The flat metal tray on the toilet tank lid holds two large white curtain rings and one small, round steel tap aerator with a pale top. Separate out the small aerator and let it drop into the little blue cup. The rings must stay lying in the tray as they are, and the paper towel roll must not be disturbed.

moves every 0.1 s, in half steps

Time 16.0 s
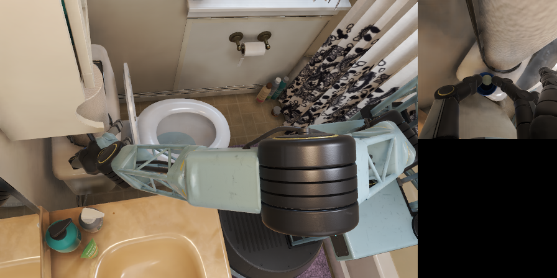C564 R460741341461582541577505564018t500478676i530611667m500519678r470611668e550592282

hold
R500498500
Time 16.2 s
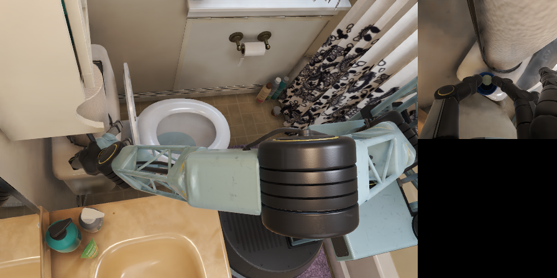C564 R460741341460582541576505564018t500478676i530611667m500519678r470611668e550592281

hold
hold
Rt500503499m500495498
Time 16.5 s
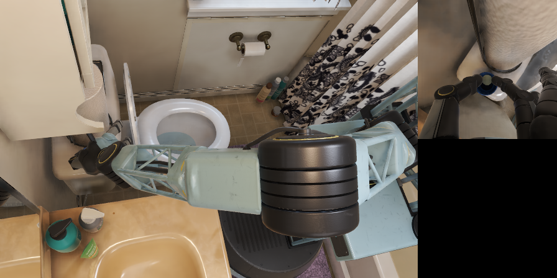C564 R460740341460582541576505564018t500478676i530611667m500519678r470611668e550592282

Rt500501500m500498500
Rt500499500m500501500
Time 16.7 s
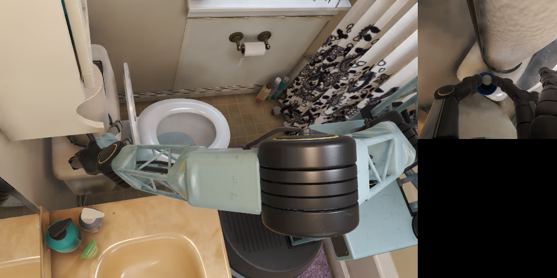C564 R460740341460582541576505564019t500477676i530611667m500520678r470611668e550592282

hold
Rt500499500m500501500
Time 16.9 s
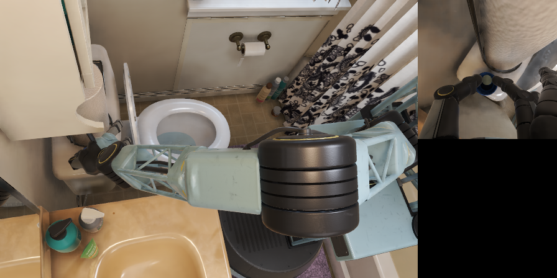C564 R460740341460582541576505564020t500477676i530611667m500520678r470611668e550592282

Rt500498500i500502499m500502500r500502499
Rt500495500i500508495m500505500r500508495
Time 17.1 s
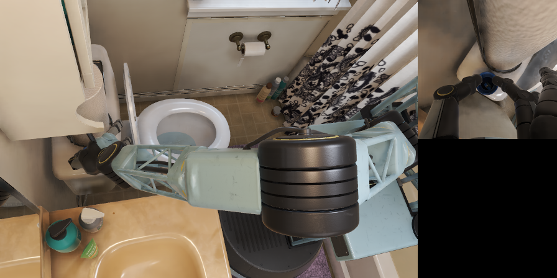C564 R460740341460582541576505564022t500476676i530612666m500521678r470612667e550592282

Rt500494500i500509493m500507500r500510492
Ri500509493r500509492
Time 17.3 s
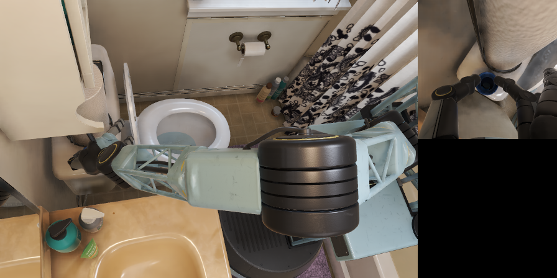C564 R460740341460582541576505564030t500472676i530618662m500526678r470619662e550592282

Ri500507495r500507494
hold
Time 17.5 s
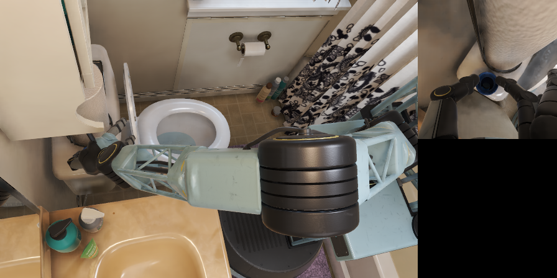C564 R460740341460582541576505564033t500471676i530623658m500527678r470623658e550592282

Ri500502498
hold
hold
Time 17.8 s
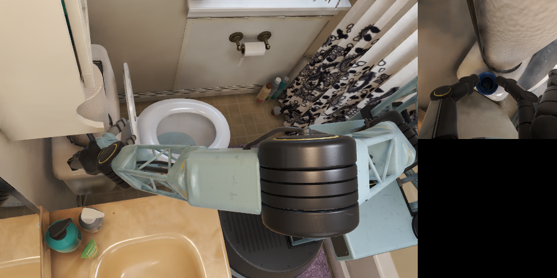C564 R460740341460582541576505564034t500471676i530624657m500528678r470624657e550592282

R510494498
R524488494500498500500
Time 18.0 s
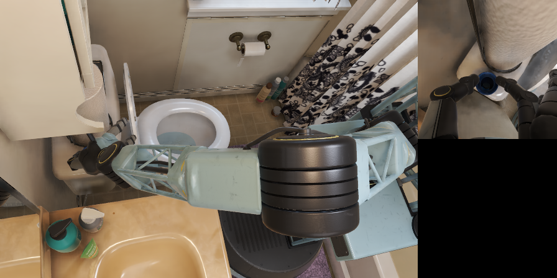C564 R460740341460582541576505564034t500471676i530624657m500528678r470624657e550591281

R542478495501496499500
R559474500501492499500
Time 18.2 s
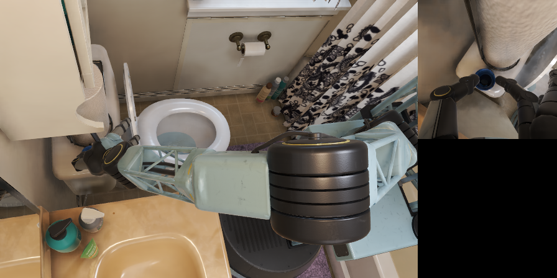C564 R464738340460582540575505565034t500470676i530624657m500528678r470624657e553589279

R577472510501488499500
R592472518503484497500
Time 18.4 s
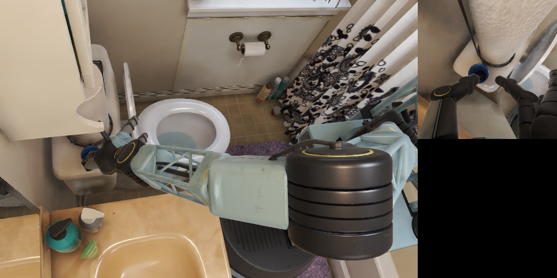C564 R471736341459582539573504569034t500470676i530624657m500528678r470624657e558587274

R596472522505482497500e557492436
R593474525505482497500e552498439
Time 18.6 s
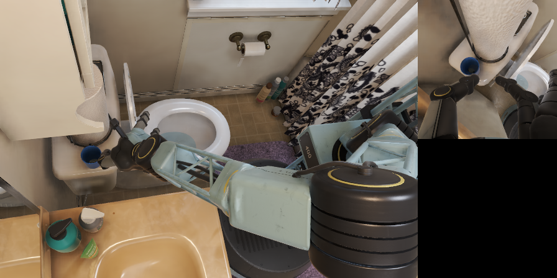C564 R481733343457582537568502573034t500470676i530624657m500528678r470624657e564586267

R581480524505486497500e541504448
R565484521503488497500
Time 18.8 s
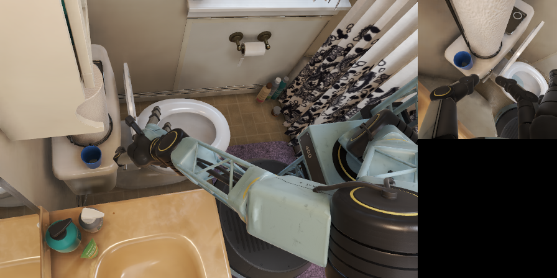C564 R490731345456582536564501577034t500470676i530624657m500528678r470624657e568586262

R545490516503492497500
R530494511501494499500
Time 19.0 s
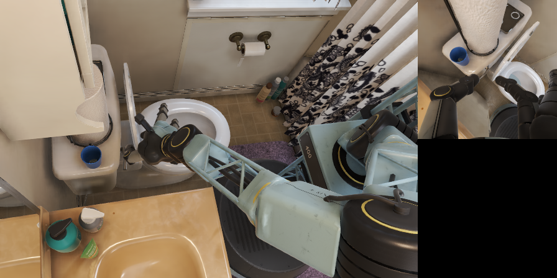C564 R495729347455582535561500579034t500470676i530624657m500528678r470624657e571587259

R514498505
hold
